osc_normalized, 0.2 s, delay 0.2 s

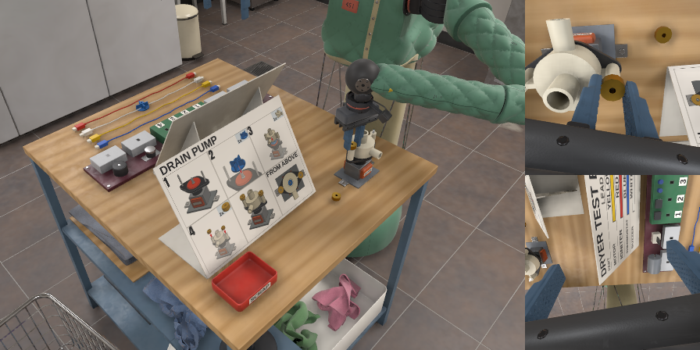R 750 -116 470, 0 0 -100, 0 -100 0, 110. L 665 242 141, 0 -1 -100, 90 -44 0, 24. Base. Camera 1681 646 948, -62 -43 -65, -57 82 0

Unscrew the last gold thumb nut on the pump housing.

[0.000, 0.000, 0.000, 0.000, 0.000, 0.000, -1.00, 0.004, -0.004, 0.001, -0.001, 0.001, 0.031, 0.29, 0.000, 0.000, 0.000]
